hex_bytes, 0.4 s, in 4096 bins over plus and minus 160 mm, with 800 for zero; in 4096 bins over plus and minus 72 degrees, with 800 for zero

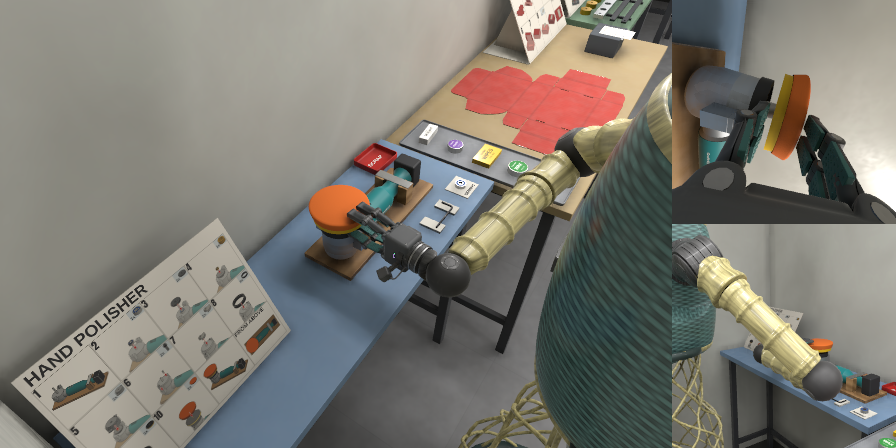R 23 778 784, -73 0 69, 0 -100 0, 48. Base. Camera 929, -3 71 71, 100 4 0

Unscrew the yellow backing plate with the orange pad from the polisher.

8E280081A7FC63680192F800800800
